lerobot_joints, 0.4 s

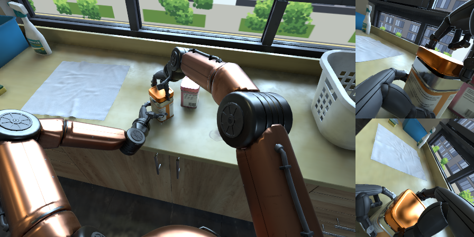R joints -30 67 -1 52 1 37 -26, 594 205 978, -2 4 -100, 62 79 2, 76, tips 12 -4 104, 20 85 105, 5 85 105, -8 36 47. L joints 55 62 44 119 -11 -57 20, 580 215 897, 74 -58 -34, -62 -79 0, 67, tips 13 0 105, 20 -80 105, 6 -80 105, -8 -37 47. Torso joints 97. Camera 56 17 1483, 63 15 -76, 22 -97 0
{"right_j1.pos": -29.8, "right_j2.pos": 67.5, "right_j3.pos": -0.7, "right_j4.pos": 51.6, "right_j5.pos": 0.9, "right_j6.pos": 36.8, "right_j7.pos": -25.8, "right_grip.pos": 94, "right_thumb_x.pos": 12.4, "right_thumb_y.pos": -3.5, "right_thumb_z.pos": 104.2, "right_index_x.pos": 19.9, "right_index_y.pos": 85.3, "right_index_z.pos": 104.8, "right_middle_x.pos": 5.2, "right_middle_y.pos": 85.0, "right_middle_z.pos": 105.4, "right_ring_x.pos": -8.2, "right_ring_y.pos": 35.8, "right_ring_z.pos": 47.1, "left_j1.pos": 54.9, "left_j2.pos": 62.4, "left_j3.pos": 43.8, "left_j4.pos": 119.5, "left_j5.pos": -11.5, "left_j6.pos": -57.1, "left_j7.pos": 19.9, "left_grip.pos": 83, "left_thumb_x.pos": 12.9, "left_thumb_y.pos": -0.1, "left_thumb_z.pos": 104.5, "left_index_x.pos": 20.1, "left_index_y.pos": -80.0, "left_index_z.pos": 105.1, "left_middle_x.pos": 5.6, "left_middle_y.pos": -80.0, "left_middle_z.pos": 105.3, "left_ring_x.pos": -8.2, "left_ring_y.pos": -36.5, "left_ring_z.pos": 46.6, "t1.pos": 97.2}

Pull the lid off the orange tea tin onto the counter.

{"right_j1.pos": -30.0, "right_j2.pos": 67.2, "right_j3.pos": -0.8, "right_j4.pos": 51.6, "right_j5.pos": 0.9, "right_j6.pos": 37.1, "right_j7.pos": -25.7, "right_grip.pos": 76, "right_thumb_x.pos": 13.4, "right_thumb_y.pos": 29.5, "right_thumb_z.pos": 103.2, "right_index_x.pos": 18.9, "right_index_y.pos": 67.3, "right_index_z.pos": 107.8, "right_middle_x.pos": 5.2, "right_middle_y.pos": 69.0, "right_middle_z.pos": 105.4, "right_ring_x.pos": -8.2, "right_ring_y.pos": 35.8, "right_ring_z.pos": 47.1, "left_j1.pos": 55.0, "left_j2.pos": 62.4, "left_j3.pos": 43.8, "left_j4.pos": 119.4, "left_j5.pos": -11.5, "left_j6.pos": -57.0, "left_j7.pos": 19.9, "left_grip.pos": 65, "left_thumb_x.pos": 14.5, "left_thumb_y.pos": -38.3, "left_thumb_z.pos": 99.5, "left_index_x.pos": 18.6, "left_index_y.pos": -60.1, "left_index_z.pos": 105.1, "left_middle_x.pos": 4.8, "left_middle_y.pos": -61.4, "left_middle_z.pos": 103.4, "left_ring_x.pos": -8.2, "left_ring_y.pos": -36.6, "left_ring_z.pos": 46.6, "t1.pos": 97.1}
